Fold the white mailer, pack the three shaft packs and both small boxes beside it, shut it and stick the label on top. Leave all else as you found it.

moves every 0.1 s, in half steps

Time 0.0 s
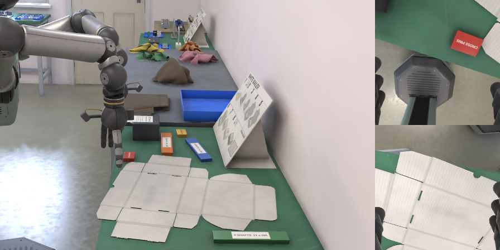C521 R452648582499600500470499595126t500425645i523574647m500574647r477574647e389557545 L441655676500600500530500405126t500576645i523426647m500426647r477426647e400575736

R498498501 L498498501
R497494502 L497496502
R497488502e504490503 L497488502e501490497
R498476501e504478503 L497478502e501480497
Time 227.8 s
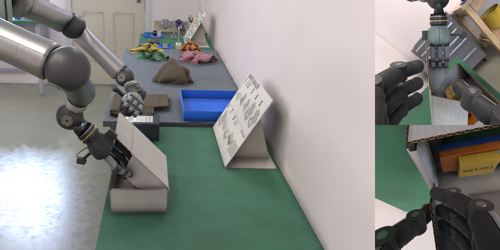C521 R463658572570571502502496600000t500489644i523501645m500504645r477505646e437566507 L454637639494499400435576503034t500527645i523475646m500475647r477475646e392579717

L507492450477502515500
L505496447
Ri500493497 L502498455498498501500
L499500470
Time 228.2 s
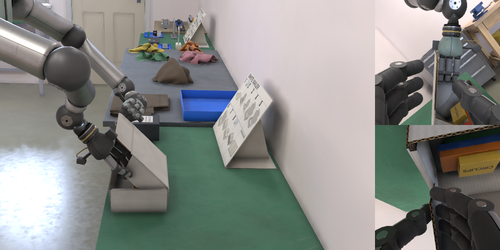C521 R463658572570571502502496600000t500489644i523501645m500504645r477505646e437566507 L455636629494488401430571496034t500527645i523475646m500475647r477475646e393586712

L499500482
hold
L500498496
hold
hold
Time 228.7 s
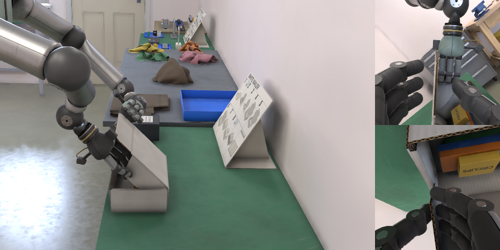C521 R463658572570571502502496600000t500489644i523501646m500504645r477505646e437566507 L455636627494488401430571495034t500527645i523475646m500475647r477475646e393587712

hold
hold
L500498496
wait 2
L498498497m500501499
Lt500497500i500503500m500505499r500503500
Lt500496500i500505500m500506500r500504500
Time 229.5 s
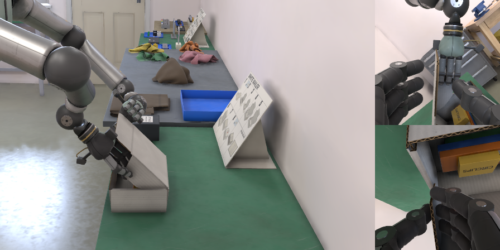C521 R463658572570571502502496600000t500489644i523501646m500504645r477505646e437566507 L455636627494488401430572495033t500527645i523475646m500476646r477475646e393587712

Lt500496500r500504500
Lt500496500i500505500m500504500r500504500
Lt500496500i500505500m500505500r500504500
Lt500496500m500505500r500504500
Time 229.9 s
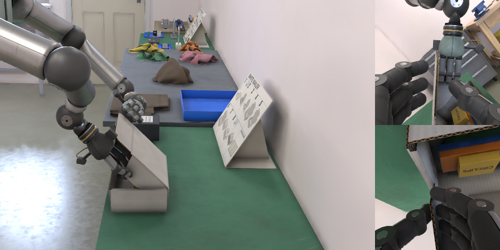C521 R463658572570571502502496600000t500489644i523501646m500504645r477505646e437566507 L455636627494488401430571495023t500522645i523481646m500482647r477480646e393587712

Lt500496500i500505500m500505500r500504500
Lt500496500i500505500m500505500r500504500
Lt500496500m500505500r500504500
Lt500496500i500505500m500505500r500504500
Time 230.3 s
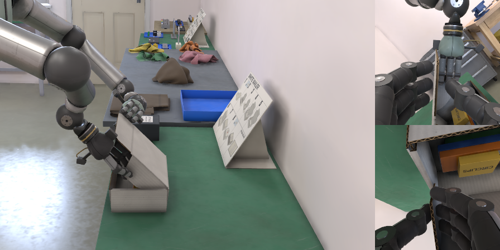C521 R463658572570571502502496600000t500489644i523501646m500504645r477505646e437566507 L455636627494488401430571495013t500518645i523486646m500488647r477485646e393587712

Lt500496500i500505500m500505500r500504500
Lt500496500i500505500m500505500r500504500
Lt500496500i500505500m500503500r500504500
Lt500496500i500505500m500500499r500505500
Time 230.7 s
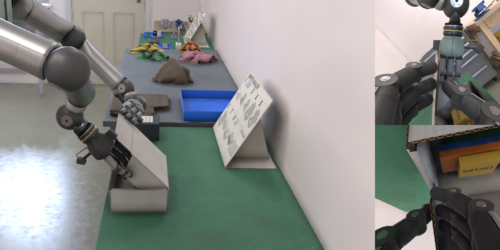C521 R463658572570571502502496600000t500489644i523501646m500504645r477505646e437566507 L455636627494488401430572495004t500514645i523491647m500492647r477489646e393587712

Lt500496500i500505500r500505500
Lt500496500i500500499r500505500
Lt500496500i500499499m500499500r500504500
Rr500480490 Lt500495498i500505498m500503499r500503499
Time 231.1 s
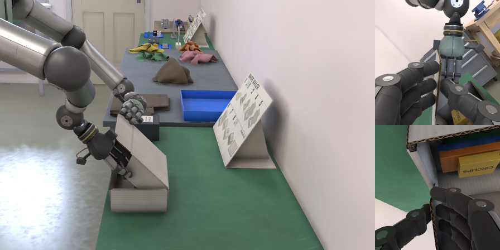C521 R463658572570571502502496600000t500489644i523501646m500504645r477505646e437566507 L455636627494488401430571495002t500511645i523492647m500491646r477493647e393587712

Lt500486493i500511496m500508497r500507496
Lt500478487i500516494m500512495r500513493
Lt500477486i500515493m500512495r500513493
Li500515493r500514493
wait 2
Rt500515493i500495498m500493497r500486494 Lr500513494
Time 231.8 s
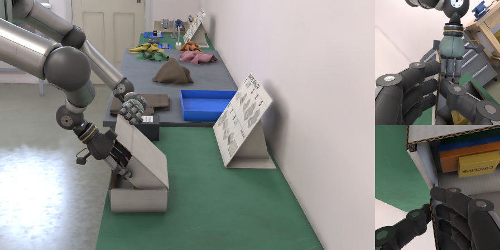C521 R463658572570571502502496600000t500489644i523501646m500504645r477505646e437566507 L455636627494488401430571495000t500509644i523495646m500494645r477494646e393587712

Rt500505498i500499499m500498499r500496498
Rt500499500i500501500m500501500r500501500
hold
Rt500499500i500501500m500501500
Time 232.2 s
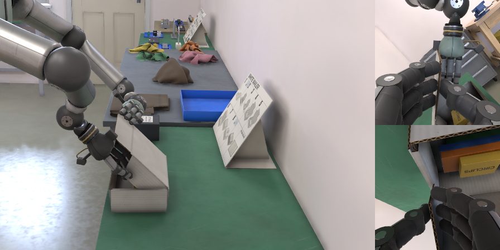C521 R463658571570572501502496600001t500487644i523502646m500505645r477508646e437566507 L455636627494488401430571495000t500509644i523495646m500494645r477494646e393587712

Ri500502500m500501500r500500499
Rt500497500i500504500m500504500r500502500
Rt500492500i500510501m500510501r500509500
Rt500487500i500515501m500513501r500514500
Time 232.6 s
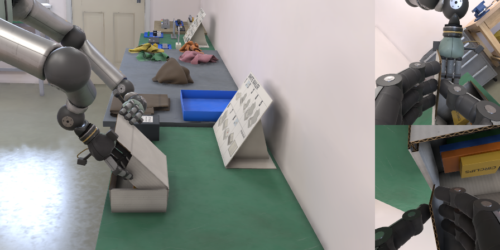C521 R463659571570572501503496600010t500483645i523507646m500511645r477512646e437566507 L455636627494488401430571495000t500509644i523495646m500494645r477494646e393587712

Rt500487500i500516500m500515501r500516500
Rt500487500i500517500m500514501r500514500
Rt500487500i500516500m500514500r500512500
Rt500487500i500515500m500513500r500511500
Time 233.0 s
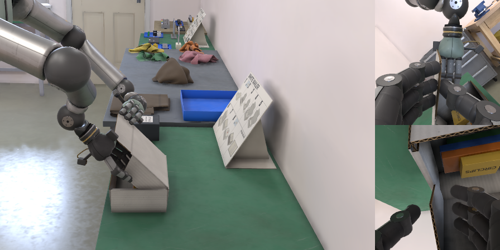C521 R463659571569572501503496600041t500468645i523526646m500527646r477528646e437566506 L455636627494488401430571495000t500509644i523495646m500494645r477494646e393587712

Rt500487500i500514500m500513500r500511500
Rt500492500
Rt500496500
Rt500499500
Rt500501500
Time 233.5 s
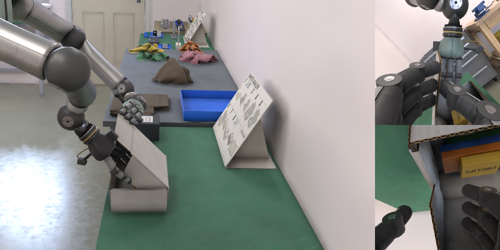C521 R463659571569572501503496600060t500460645i523538646m500538646r477538646e437566506 L455636627494488401430571495000t500509644i523495646m500494645r477494646e393587712

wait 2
R495498498
R484492500498496501500
R469486497497494499500
R450480489496490500500
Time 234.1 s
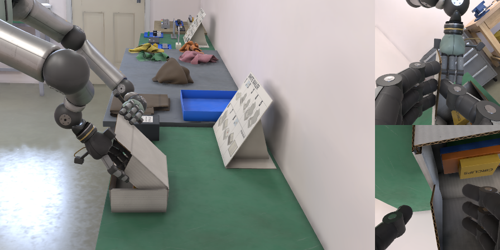C521 R460657571569572502500497600060t500460645i523538646m500538646r477538646e436568505 L455636627494488401430571495000t500509644i523495646m500494645r477494646e393587712

R443476477493488499500e471548464
R462476453495492498500e479496443
R482482435497496499500e507412443
R491482439498492501500e528354477 L499500498500500496500
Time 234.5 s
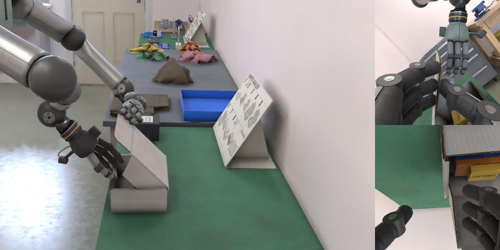C521 R452653562569572504494500600060t500460645i523538646m500538646r477538646e433566495 L455636627494488401430571495000t500509644i523495646m500494645r477494646e393587711

R494482453496486505500e535340513 L496502497501500493500
R495482459491484509500e510378497 L496502497501500490500
R495476466487474514500e473420439 L495504498502500483500
R484466484480450522500e445442407 L490510499503500469500
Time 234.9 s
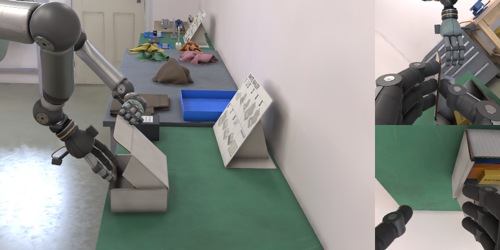C521 R451649553564577508480506598060t500460645i523538646m500538646r477538646e434540490 L455637627493488401436577495000t500509644i523494646m500494645r477494646e394587711

R476456502473428529500e443456415 L487516498505500456500
R471454514468420534500e456476442 L487520498506500449500
R476456523464422534500e485496481 L487520498505500447500
R485464534466428528500e518498524 L490520499504500445500
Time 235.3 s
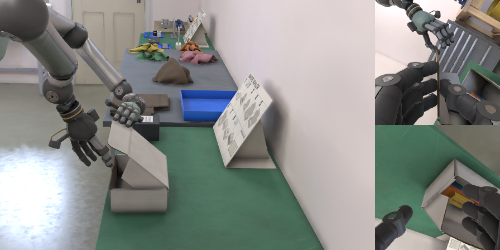C521 R444640555536592518429514569060t500460645i523538646m500538646r477538646e425534478 L451641626490494401467594498000t500509644i523492647m500494645r477496646e396584712

R495472553468436520500e549486571 L493522499504500442500t500478487i500518492r500510495
R505484575472446511500e567478611 L496522500505498444500
R511492593476452502500e566476635 L496522500505498444500
R516498601477458497500 L498522501505498444500
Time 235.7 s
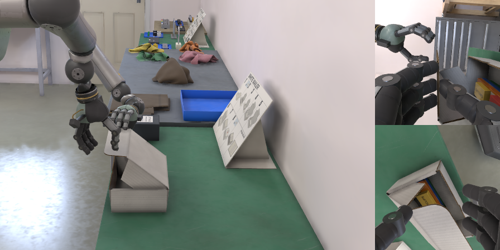C521 R445637570520597510406517528060t500460645i523538646m500538646r477538646e437530499 L450646626488501401507600500000t500509644i523492647m500494646r477496646e398582711

R519500599481462495500 L500520500505498444500
R518504598483462494500 L504516500506498446500
R518512582485468494500 L504512500504498454500
R519526554489480497500 L504508500502500467500
